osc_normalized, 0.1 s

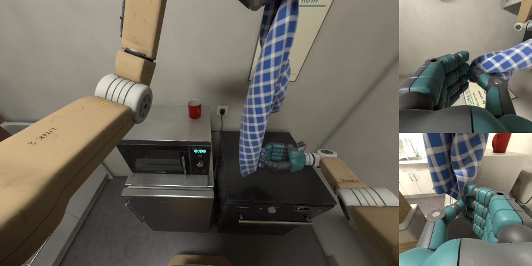R 550 -317 219, 15 97 -21, 99 -15 -1, 0, tips 0 -10 180, 43 8 183, 14 8 183, -14 8 183, -43 8 183. L 555 -174 850, 6 -97 -22, 12 22 -97, 0, tips 0 19 181, 43 -2 182, 14 -2 182, -14 -2 182, -43 -2 182. Head 2 42. Camera 105 -2 794, 74 3 -67, 3 -100 0

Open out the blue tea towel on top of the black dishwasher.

[0.000, 0.000, 0.000, 0.000, 0.000, 0.000, 1.00, 0.000, 0.000, 0.000, 0.000, 0.000, 0.000, 0.000, 0.000, 0.000, 0.000, 0.000, 0.000, 0.000, 0.000, 0.000, 0.000, 0.000, 0.000, 0.000, 0.000, 0.000, 1.00, 0.000, 0.000, 0.000, 0.000, 0.000, 0.000, 0.000, 0.000, 0.000, 0.000, 0.000, 0.000, 0.000, 0.000, 0.000, 0.000, 0.000]
